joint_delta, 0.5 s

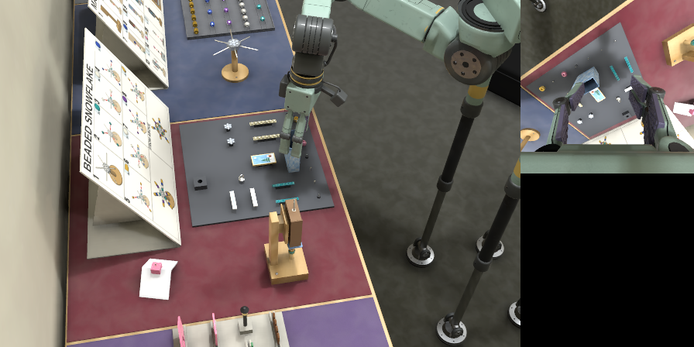R joints 50 98 -71 119 -77 97 -77, 640 91 134, 10 7 -99, 51 85 11, 74. Torso joints 616. Base. Camera 878 1019 1110, -11 -65 -75, -98 17 0

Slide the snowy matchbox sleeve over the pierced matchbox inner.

R530510469486521509244500 B500500500
